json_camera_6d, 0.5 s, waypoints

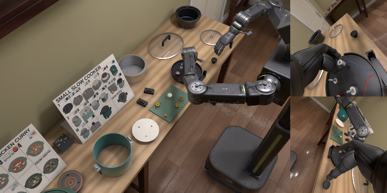R 466 -270 1702, 0 60 80, -83 45 -33, 81, tips 13 -10 103, 18 89 104, 3 90 105, -11 90 102, -24 88 86. L 299 -209 1806, 4 59 80, -36 76 -54, 12, tips 13 -28 104, 20 -52 105, 5 -51 105, -9 -36 48, -18 -36 43. Base. Camera 1399, 0 -60 -80
{"right": {"position": [0.466, -0.270, 1.702], "rotation": [0.561, 0.661, -0.499, -0.828, 0.451, -0.334], "gripper": 0.081, "thumb": [0.013, -0.010, 0.103], "index": [0.018, 0.089, 0.104], "middle": [0.003, 0.090, 0.105], "ring": [-0.011, 0.090, 0.102], "little": [-0.024, 0.088, 0.086]}, "left": {"position": [0.299, -0.209, 1.806], "rotation": [0.932, 0.269, -0.242, -0.360, 0.759, -0.543], "gripper": 0.012, "thumb": [0.013, -0.028, 0.104], "index": [0.020, -0.052, 0.105], "middle": [0.005, -0.051, 0.105], "ring": [-0.009, -0.036, 0.048], "little": [-0.018, -0.036, 0.043]}, "base": [0.000, 0.000, 0.000]}

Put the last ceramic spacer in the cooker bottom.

{"right": {"position": [0.466, -0.270, 1.701], "rotation": [0.561, 0.660, -0.500, -0.828, 0.450, -0.334], "gripper": 0.081, "thumb": [0.013, -0.010, 0.103], "index": [0.018, 0.089, 0.104], "middle": [0.003, 0.089, 0.105], "ring": [-0.011, 0.090, 0.102], "little": [-0.024, 0.088, 0.086]}, "left": {"position": [0.300, -0.200, 1.818], "rotation": [0.932, 0.269, -0.241, -0.360, 0.759, -0.543], "gripper": 0.000, "thumb": [0.013, -0.034, 0.102], "index": [0.019, -0.048, 0.104], "middle": [0.005, -0.048, 0.103], "ring": [-0.009, -0.036, 0.048], "little": [-0.018, -0.036, 0.043]}, "base": [0.000, 0.000, 0.000]}
